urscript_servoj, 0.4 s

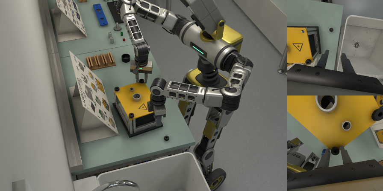R joints -57 137 54 127 -77 68 28, 339 -164 149, 0 0 -100, 72 -69 0, 33. L joints 108 33 -102 90 -76 88 -151, 480 140 212, 0 0 -100, 45 89 0, 40. Torso joints 476. Base. Camera 1179 963 1475, -42 -56 -72, -80 61 0
servoj([-0.9892, 2.3837, 0.9494, 2.2211, -1.3385, 1.1793, 0.4812]) # right
rq_move(179) # right
servoj([1.8776, 0.5725, -1.7731, 1.5721, -1.3179, 1.5373, -2.6354]) # left
rq_move(163) # left
set_torso([0.476])
set_base([0.000, 0.000, 0.0000])

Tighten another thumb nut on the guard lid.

servoj([-0.9922, 2.3810, 0.9575, 2.2235, -1.3429, 1.1877, -0.4151]) # right
servoj([1.8794, 0.5719, -1.7720, 1.5710, -1.3162, 1.5398, -2.6358]) # left
set_torso([0.475])
set_base([0.000, 0.000, 0.0003])
